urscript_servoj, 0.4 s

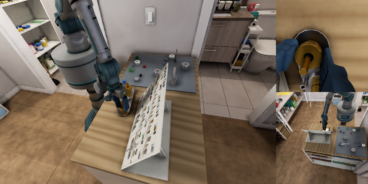R joints 40 48 108 0 24 -111, 427 -332 48, -1 0 -100, -95 33 1, 43. Torso joints 305. Base. Camera 694 -761 615, -23 68 -70, 97 24 -8
servoj([0.6957, 0.8359, 1.8879, -0.0043, 0.4204, -1.9301])
rq_move(132)
set_torso([0.305])
set_base([0.000, 0.000, 0.0000])

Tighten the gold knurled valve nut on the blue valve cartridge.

servoj([0.6814, 0.8351, 1.8925, -0.0027, 0.4182, -1.6154])
rq_move(160)
set_base([0.000, 0.000, 0.0001])
